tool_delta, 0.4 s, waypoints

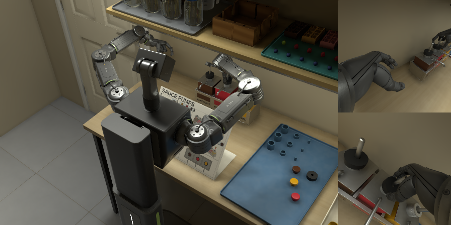R 230 1195 1590, 0 100 0, 58 0 81, 39, tips 11 16 104, 20 68 105, 5 67 105, -8 34 50, -17 33 45. L -83 1149 1778, 39 76 -51, -80 0 -60, 49, tips 13 -8 104, 20 -70 106, 5 -70 106, -8 -34 55, -18 -33 50. Base. Camera 1391, -4 66 75, 100 6 0

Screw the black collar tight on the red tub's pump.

R500501499500500504485t502515497i499492499m500495499r499501498l500501498 L501500500500500500499t500501500i500500500m500500500l500500500 B500500500
